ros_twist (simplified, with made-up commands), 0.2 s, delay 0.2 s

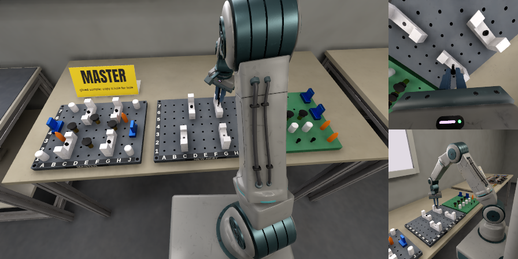R 555 32 95, 0 1 -100, 63 78 1, 11. Base. Head -1 54. Camera -4 149 644, 58 -1 -81, -1 -100 0

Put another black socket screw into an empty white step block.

twist: {linear: {x: 0.000, y: 0.000, z: -0.027}, angular: {x: 0.00, y: 0.00, z: 0.00}}
gripper: {position: 0.000}
cmd_vel: {linear: {x: 0.000, y: 0.000}, angular: {z: 0.00}}
head: {pan: 0.00, tilt: 0.00}
